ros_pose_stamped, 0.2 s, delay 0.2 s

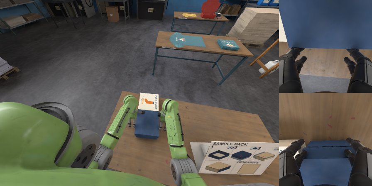R 424 -68 112, 0 1 -100, -98 -18 0, 112, tips 18 -64 147, 18 64 147, -18 64 147, -18 -64 147. L 381 160 112, 0 -3 -100, -98 -18 0, 112, tips 18 64 147, 18 -64 147, -18 -63 147, -18 64 147. Base. Camera 104 23 852, 58 18 -79, 30 -96 0
right_pose: {position: {x: 0.4244, y: -0.0679, z: 0.1123}, orientation: {x: -0.769, y: 0.639, z: 0.004, w: 0.005}}
right_gripper: {position: 0.1121}
right_thumb: {thumb_x: 0.0184, thumb_y: -0.0644, thumb_z: 0.1466}
right_index: {index_x: 0.0184, index_y: 0.0637, index_z: 0.1468}
right_middle: {middle_x: -0.0184, middle_y: 0.0637, middle_z: 0.1469}
right_ring: {ring_x: -0.0184, ring_y: -0.0643, ring_z: 0.1468}
left_pose: {position: {x: 0.3810, y: 0.1598, z: 0.1121}, orientation: {x: 0.769, y: -0.639, z: 0.009, w: 0.009}}
left_gripper: {position: 0.1120}
left_thumb: {thumb_x: 0.0184, thumb_y: 0.0639, thumb_z: 0.1472}
left_index: {index_x: 0.0184, index_y: -0.0640, index_z: 0.1466}
left_middle: {middle_x: -0.0184, middle_y: -0.0634, middle_z: 0.1468}
left_ring: {ring_x: -0.0184, ring_y: 0.0638, ring_z: 0.1469}
base: {forward: 0.0000, left: 0.0000, turn_left: 0.000}

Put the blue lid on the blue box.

right_pose: {position: {x: 0.4240, y: -0.0642, z: 0.1098}, orientation: {x: -0.769, y: 0.639, z: 0.008, w: 0.007}}
right_gripper: {position: 0.1117}
right_thumb: {thumb_x: 0.0184, thumb_y: -0.0643, thumb_z: 0.1467}
right_index: {index_x: 0.0184, index_y: 0.0640, index_z: 0.1467}
right_middle: {middle_x: -0.0184, middle_y: 0.0636, middle_z: 0.1465}
right_ring: {ring_x: -0.0184, ring_y: -0.0642, ring_z: 0.1461}
left_pose: {position: {x: 0.3816, y: 0.1543, z: 0.1109}, orientation: {x: 0.772, y: -0.635, z: 0.009, w: 0.009}}
left_gripper: {position: 0.1117}
left_thumb: {thumb_x: 0.0194, thumb_y: 0.0639, thumb_z: 0.1461}
left_index: {index_x: 0.0184, index_y: -0.0638, index_z: 0.1472}
left_middle: {middle_x: -0.0184, middle_y: -0.0638, middle_z: 0.1467}
left_ring: {ring_x: -0.0184, ring_y: 0.0641, ring_z: 0.1468}
